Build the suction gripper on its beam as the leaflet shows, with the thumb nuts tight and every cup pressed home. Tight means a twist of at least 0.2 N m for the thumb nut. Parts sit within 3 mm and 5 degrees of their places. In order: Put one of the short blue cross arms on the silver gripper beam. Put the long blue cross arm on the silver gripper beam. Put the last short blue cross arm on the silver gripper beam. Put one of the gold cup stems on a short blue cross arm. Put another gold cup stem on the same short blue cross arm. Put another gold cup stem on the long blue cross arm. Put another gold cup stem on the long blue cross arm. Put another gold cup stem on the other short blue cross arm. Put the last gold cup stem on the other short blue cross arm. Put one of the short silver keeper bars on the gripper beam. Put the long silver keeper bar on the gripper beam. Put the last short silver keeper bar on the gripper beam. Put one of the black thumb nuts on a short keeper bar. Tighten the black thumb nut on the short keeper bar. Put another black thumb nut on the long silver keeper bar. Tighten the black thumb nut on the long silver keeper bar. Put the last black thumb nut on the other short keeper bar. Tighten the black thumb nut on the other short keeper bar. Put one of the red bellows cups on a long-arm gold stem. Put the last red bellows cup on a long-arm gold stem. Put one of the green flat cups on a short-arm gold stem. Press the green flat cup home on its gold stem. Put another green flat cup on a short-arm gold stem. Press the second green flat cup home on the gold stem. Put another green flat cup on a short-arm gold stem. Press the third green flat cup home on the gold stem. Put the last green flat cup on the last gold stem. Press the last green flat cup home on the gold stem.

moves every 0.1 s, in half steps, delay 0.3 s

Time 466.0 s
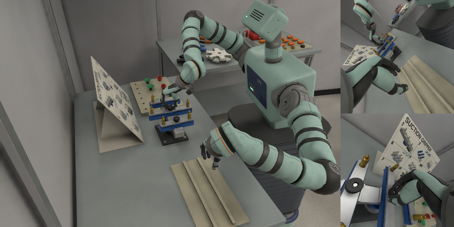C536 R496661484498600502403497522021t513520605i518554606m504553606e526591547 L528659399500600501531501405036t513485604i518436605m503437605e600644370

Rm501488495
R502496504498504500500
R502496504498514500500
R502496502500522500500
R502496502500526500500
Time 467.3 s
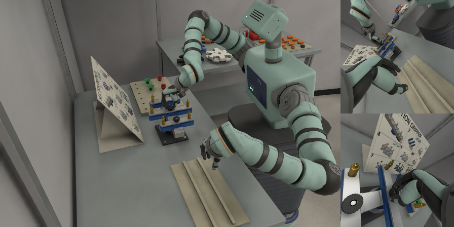C536 R497662484499600502415498553016t508524604i519552605m503554606e530589537 L528659399500600502532501405036t513485604i518436605m503437605e600644370

hold
hold
Rt507519494i498489496m501493497
Rt499500500i500499500m500500501
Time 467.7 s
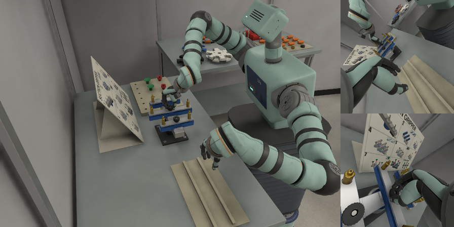C536 R497662484499600503423498564016t507524604i519552605m503554605e532588533 L528659399500600502532501405036t513485604i518436605m503437605e600644370

Rt500499500i500501500m500501500
Rt500499500i500501500m500502500
Rt500499499i500502499m500502499
Rt500498500i500502500m500503500
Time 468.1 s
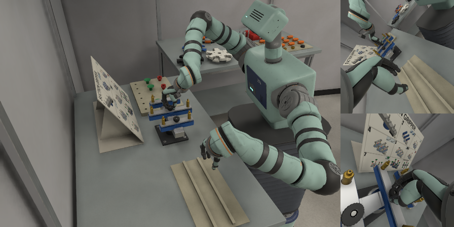C536 R497662484499600503424498564020t507521604i520553605m503555606e532588533 L528659399500600501531501405036t513485604i518436605m503437605e600644370

Rt503493500i499508500m500507500
Rt504495501i499509500
Ri498506500
Rt503500500i499501500
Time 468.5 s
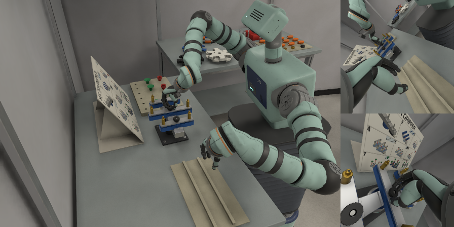C536 R497662484499600503424498565024t507520604i520556605m503557606e532588533 L528659399500600501531501405036t513485604i518436605m503437605e600644370

Rm501500500
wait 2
R502496502500492500500
R502496502500484500500
R502498504500476500500
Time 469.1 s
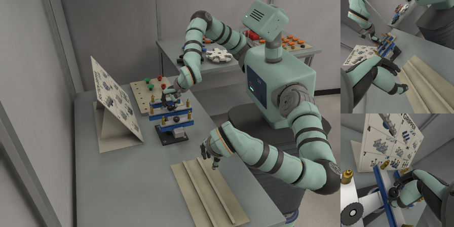C536 R497662484499600503424498565033t512516604i518562605m504563606e532588533 L528659399500600501531501405036t513485604i518436605m503437605e600644370

R502498504500470500500
R502498502498468500500e477514533
R500496502498466500500
R500496504500466500500
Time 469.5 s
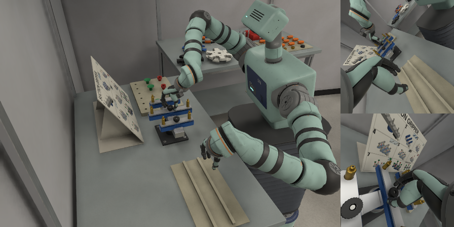C536 R497662484499600503417498555033t512516604i518562605m504563606e531588536 L528659399500600502531501405036t513485604i518436605m503437605e600644370

R502498504500468500500
R502498502500474500500
R502498502500480500500
hold
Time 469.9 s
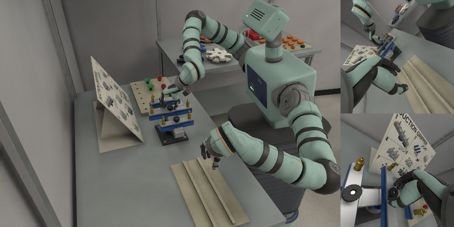C536 R496662484498600502405498532033t512516604i518562605m504563606e527591544 L528659399500600501531501405036t513485604i518436605m503437605e600644370

hold
hold
Rt501504500i500495500m500494499
hold
